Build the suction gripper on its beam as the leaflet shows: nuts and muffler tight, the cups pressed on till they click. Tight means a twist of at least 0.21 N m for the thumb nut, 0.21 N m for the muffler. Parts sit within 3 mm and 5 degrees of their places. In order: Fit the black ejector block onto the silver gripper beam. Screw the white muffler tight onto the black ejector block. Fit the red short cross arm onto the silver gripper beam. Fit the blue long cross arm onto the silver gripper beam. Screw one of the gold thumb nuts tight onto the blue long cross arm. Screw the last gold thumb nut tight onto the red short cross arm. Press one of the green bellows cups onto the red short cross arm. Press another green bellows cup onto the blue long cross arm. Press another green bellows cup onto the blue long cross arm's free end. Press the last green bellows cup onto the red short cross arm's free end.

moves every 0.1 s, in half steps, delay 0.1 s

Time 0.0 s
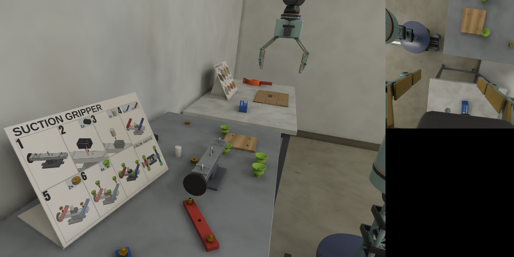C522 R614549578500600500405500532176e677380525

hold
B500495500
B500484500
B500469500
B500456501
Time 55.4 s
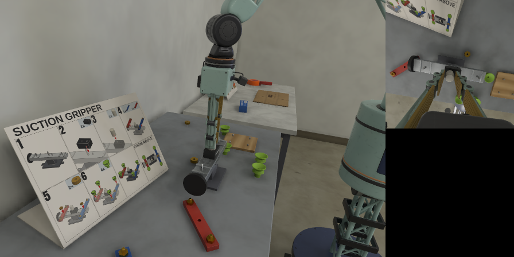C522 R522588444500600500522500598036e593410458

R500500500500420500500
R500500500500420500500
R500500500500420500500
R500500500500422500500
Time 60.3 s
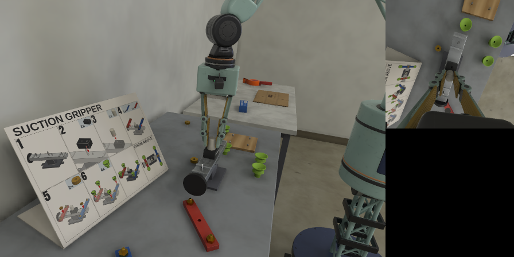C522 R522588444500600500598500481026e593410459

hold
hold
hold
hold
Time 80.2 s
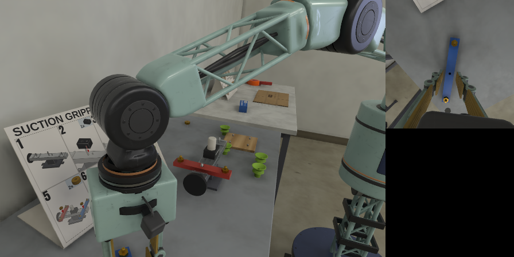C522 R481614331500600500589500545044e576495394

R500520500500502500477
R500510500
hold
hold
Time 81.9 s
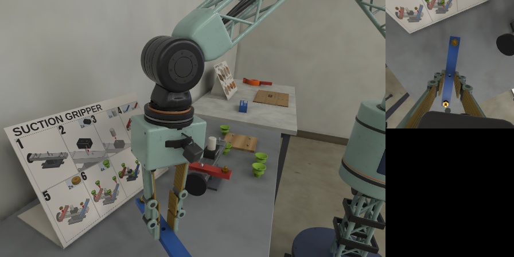C522 R492600361498600498583503556031e580454410

R536464601504484497500
R534466601505484495500
R534464601505484495500
R534464601503484494500
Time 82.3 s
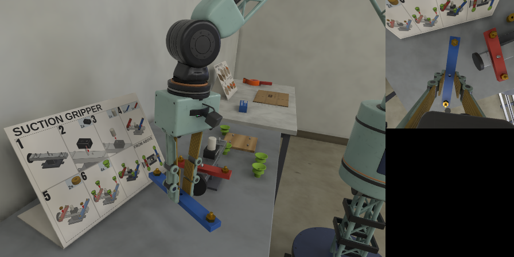C522 R500593383498600499575502566031e585436422

R534464601502484496500
R534466601502484496500
R534466601504484497500
R534464601504484497500
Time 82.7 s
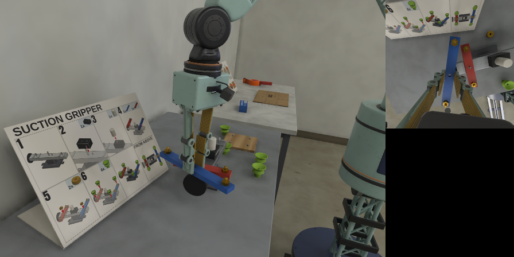C522 R508586404499600498567502574031e589422435

R534464601504484497500
R534466601502484496500
R532466601502482496500
R534464603502482496500
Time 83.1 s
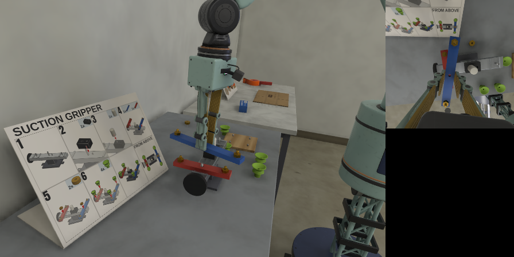C522 R516579426499600498557502582031e595411448

R534464601504484497500
R532466601504486498500
R533470597504486498500
R531476594502484496500
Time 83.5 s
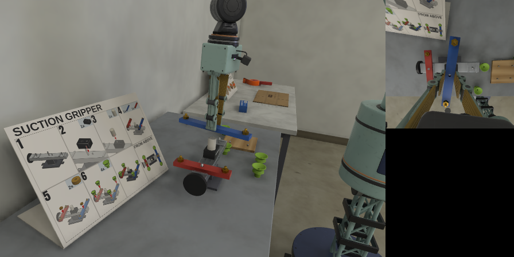C522 R523572447498600499547502588031e602401462

R526490584502486496500
R521510573502490496500
R517528558504492498500
R513542546504492498500
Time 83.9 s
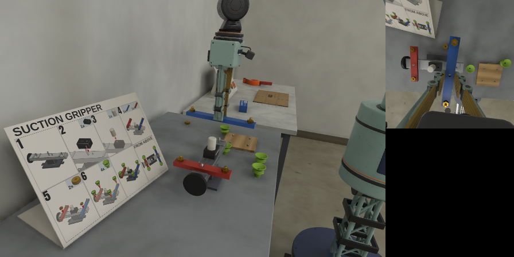C522 R530572465500600498538502592031e606396472

R509558529502494498500
R506568519502496500500
R501556508
R502534502502498500500
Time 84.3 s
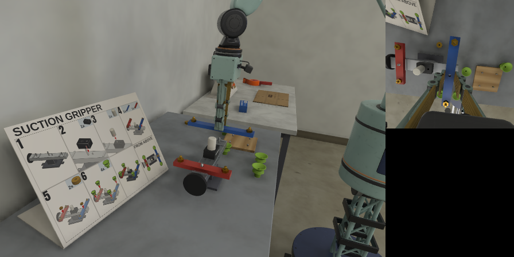C522 R532585471500600499534500594031e599402475

R500516500
R500510500
hold
R500500500
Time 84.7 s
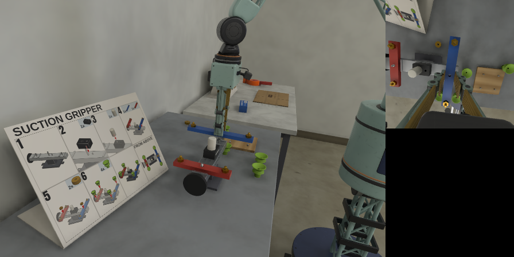C522 R532589471500600500534500594031e596405475

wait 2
R500500498
R502504498
R502508500
R500508500
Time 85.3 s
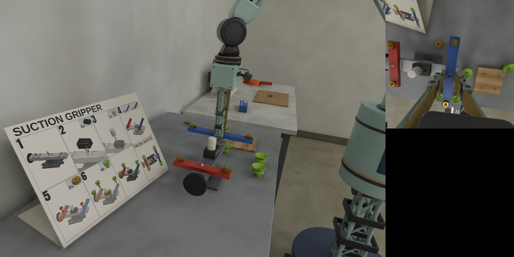C522 R532590470500600500534500594031e595405475

R500508500
R500508500
R500508500
R500508500
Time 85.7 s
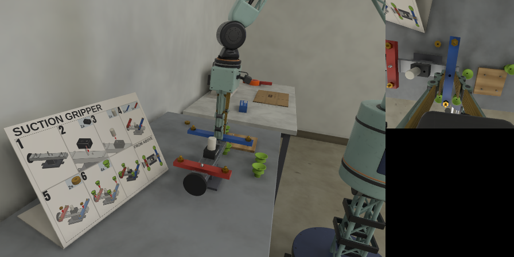C522 R532592471500600500534500594031e594407475

R500508500
R500508500
R500508500
R500508500
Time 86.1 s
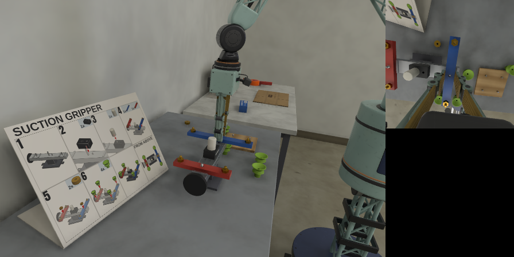C522 R532594471500600500534500594031e593408475

R500510500
R500510500
R500506500
R500504500
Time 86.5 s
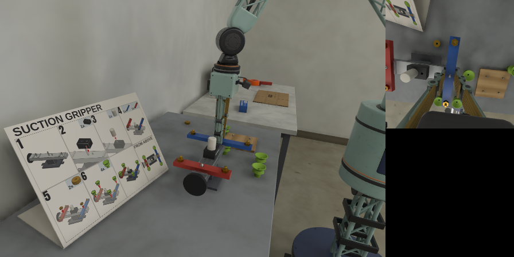C522 R532596471500600500533500594031e591410475

hold
R500498500
hold
hold
